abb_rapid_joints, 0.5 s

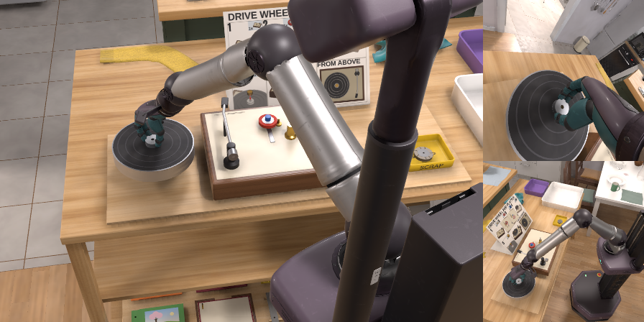R joints -10 53 5 76 1 14 -8, 705 168 108, 0 0 -100, 95 31 0, 27, tips 15 26 124, 25 67 125, 6 69 126, -10 42 56, -22 42 51. Torso joints 710. Base. Camera -392 533 1112, 63 -36 -69, -50 -87 0
MoveAbsJ [-9.5,52.9,4.6,76.1,1.3,14.3,-7.9], vmax, fine, tool0;
g_MoveTo 27.3;
Set_thumb [15.3,26.0,124.2];
Set_index [24.6,67.4,125.2];
Set_middle [6.2,69.1,125.6];
Set_ring [-10.2,41.9,56.3];
Set_little [-21.7,41.6,51.2];
Set_torso [710.5];
Set_base [0.0,0.0,0.0];

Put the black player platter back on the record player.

MoveAbsJ [-12.1,37.9,-4.6,83.9,2.5,21.2,1.1], vmax, fine, tool0;
g_MoveTo 12.2;
Set_thumb [18.1,58.4,111.3];
Set_index [22.0,51.7,120.2];
Set_middle [5.5,50.1,117.7];
Set_ring [-10.1,43.4,55.6];
Set_little [-21.1,40.8,51.9];
Set_base [0.1,-0.1,0.0];
